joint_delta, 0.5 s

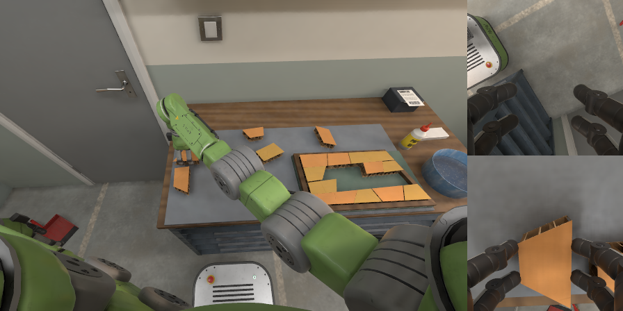R joints -37 48 20 23 144 111 2, 564 164 45, 0 0 -100, -100 2 0, 51, tips 18 -33 147, 18 34 147, -18 34 146, -18 -34 146. L joints 66 -31 86 63 75 -164 -110, 228 526 118, 0 0 -100, 48 87 0, 56, tips 18 36 147, 18 -36 146, -18 -36 147, -18 37 147. Torso joints 762. Base. Head -3 56. Camera 104 0 717, 55 -3 -83, -5 -100 0

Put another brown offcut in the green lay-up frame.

R500486533503484531484482t500510498i500485497m500485497r500515497 L500500500500500500500501t500499500i500499500m500500500r500500500 B500500500
